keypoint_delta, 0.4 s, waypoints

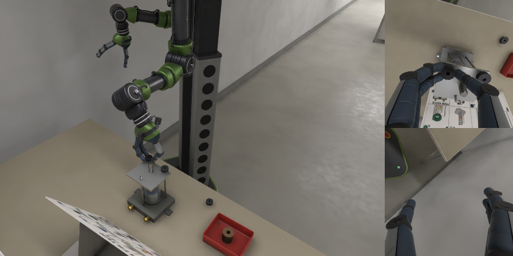R -391 610 1399, -48 85 -20, -79 -52 -33, 126, tips 0 -75 146, 12 74 147, -12 74 147. L -129 693 754, 0 100 0, 87 0 -49, 18, tips 0 18 144, 12 -18 146, -12 -16 146. Base. Camera 882, 2 59 80, 100 -4 0

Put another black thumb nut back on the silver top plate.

R500500500i500500500m500500500 L500504500503501498495501502t500502500i500498500m500498500 B500500500
